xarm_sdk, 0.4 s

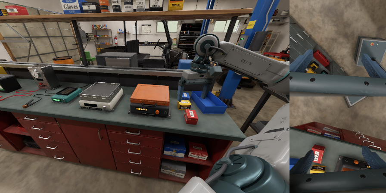R 331 -457 273, 0 0 -100, 42 91 0, 107. L 440 619 296, 0 0 -100, 0 -100 0, 110. Camera 126 -52 513, 70 -50 -51, -58 -81 0
right.set_servo_cartesian([331.4, -457.3, 273.3, -180.0, -0.3, 155.2])
right.set_gripper_position(827)
left.set_servo_cartesian([439.5, 619.2, 295.9, 180.0, 0.1, 0.0])
left.set_gripper_position(850)

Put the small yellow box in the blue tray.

right.set_servo_cartesian([372.3, -489.7, 254.7, -179.8, -0.2, 136.0])
right.set_gripper_position(804)
left.set_servo_cartesian([439.6, 619.3, 295.8, 180.0, 0.1, 0.0])
